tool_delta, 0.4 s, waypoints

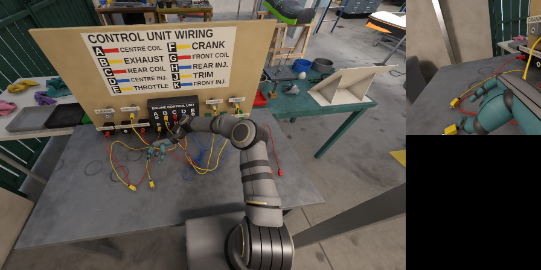R -208 608 379, -21 57 -79, -97 1 26, 18, tips 12 18 104, 13 61 105, 5 37 62. Base. Head -8 49. Camera 706, 0 75 66, 100 0 0

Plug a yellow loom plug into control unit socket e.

R471500527500500499501t499500500i500500500m500500501 B500500500
